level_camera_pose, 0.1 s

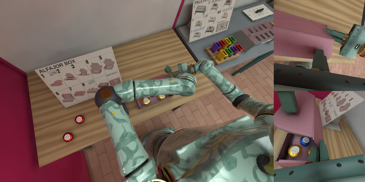R 215 675 358, -88 47 -9, -37 -54 76, 6. L 208 612 274, 6 91 40, 93 -20 32, 0. Base. Camera 1636, 3 93 36, 100 -3 0
R554669340412547491463446576006 L552653319506591540593480532000 B500500500

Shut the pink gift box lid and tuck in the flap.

R554669339410544494466441573000 L553659316506592539593480532000
